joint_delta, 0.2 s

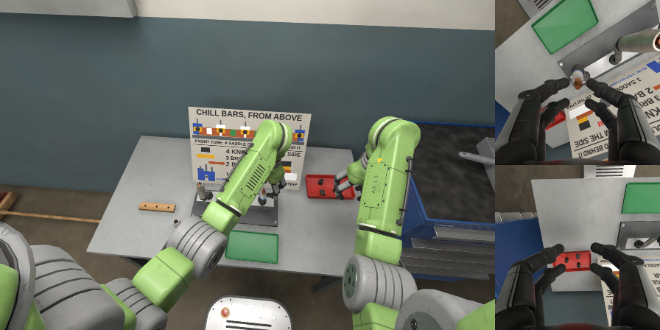R joints 12 -23 83 54 118 150 16, 464 -281 1041, 0 0 -100, -1 100 0, 39, tips 18 -27 146, 18 28 146, -18 28 147, -18 -27 146. L joints -29 1 56 49 130 135 35, 492 -27 984, 0 0 -100, 54 84 0, 24, tips 18 20 147, 18 -20 147, -18 -20 146, -18 20 146. Torso joints 827. Base. Head 5 55. Camera 105 5 1663, 57 5 -82, 9 -100 0

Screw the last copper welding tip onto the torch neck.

R500500500500500500500501t500501500i500500500m500500500r500500500 L503507484515493510584501i500501500m500500500r500500500 B500500500 E500500
